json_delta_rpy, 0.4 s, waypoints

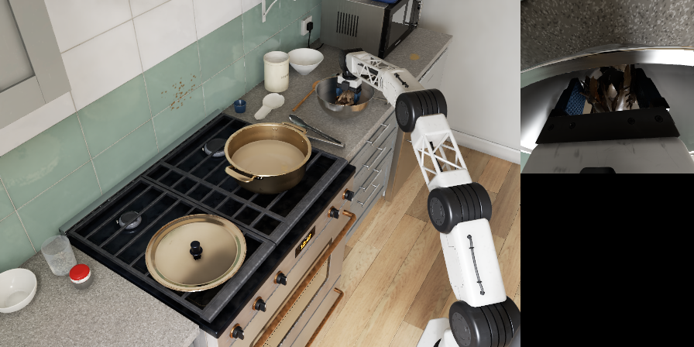R 874 -812 62, 0 0 -100, -100 3 0, 77. Camera 65 1016 1285, 44 -62 -65, -82 -57 -2

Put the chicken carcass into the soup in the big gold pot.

{"arm": {"position": {"x": 0.1, "y": -0.1, "z": 64.5}, "rotation": {"roll": 0.0, "pitch": -0.1, "yaw": 0.4}, "grip": 0.71}}
